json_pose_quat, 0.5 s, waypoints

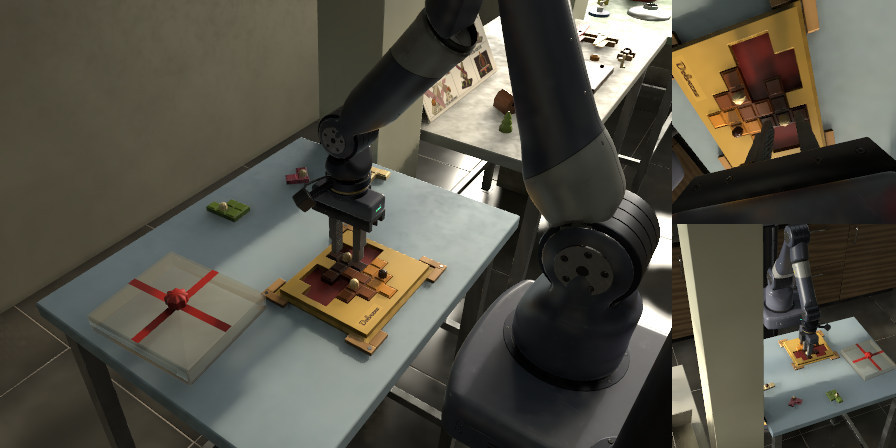R 425 -5 38, 0 0 -100, 100 0 0, 32. Base. Camera 2 622 660, 46 -65 -60, -81 -58 0
{"arm": {"position": [0.425, -0.005, 0.038], "rotation": [0.001, 0.706, 0.708, -0.002], "gripper": 0.032}, "base": [0.000, 0.000, 0.000]}

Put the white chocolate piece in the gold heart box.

{"arm": {"position": [0.425, -0.005, 0.064], "rotation": [0.001, 0.701, 0.714, -0.003]}}
